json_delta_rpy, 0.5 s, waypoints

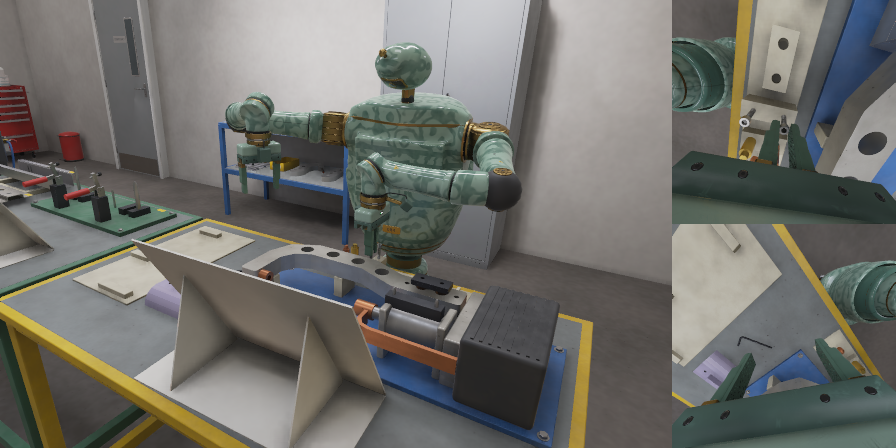R 418 -301 207, 0 0 -100, -87 50 0, 84. L 400 33 81, 0 0 -100, 100 -6 0, 13. Base. Camera 1356 419 545, -83 -43 -36, -46 89 2

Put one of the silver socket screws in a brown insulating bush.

{"right": {"position": {"x": 0.0, "y": 0.1, "z": -0.1}}, "left": {"position": {"x": 0.0, "y": 0.0, "z": 16.0}, "rotation": {"roll": 0.0, "pitch": -0.2, "yaw": 0.5}, "grip": 0.00}, "base": {"forward": -0.1, "left": -0.3, "turn_left": 0.0}}
